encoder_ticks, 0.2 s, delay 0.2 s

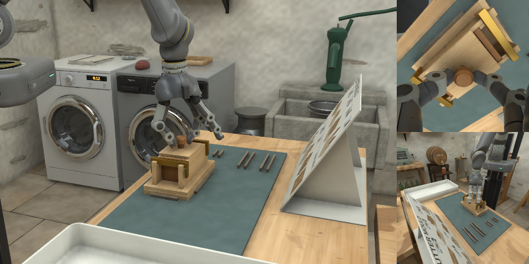R joints -25 34 -29 122 28 33 -65, 518 4 133, 5 2 -100, 90 43 5, 24, tips 0 -24 175, 30 107 171, 0 23 177, -30 100 175. Torso joints 863. Base. Camera 570 -1037 502, 0 95 -32, 100 0 -1
1764,2436,1722,3440,2361,2429,1308,24,0,-24,175,30,107,171,0,23,177,-30,100,175,863,0,0,2048

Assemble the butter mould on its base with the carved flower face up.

1765,2437,1722,3439,2362,2429,1308,28,0,-27,176,30,106,172,0,26,178,-30,99,175,863,0,0,2048
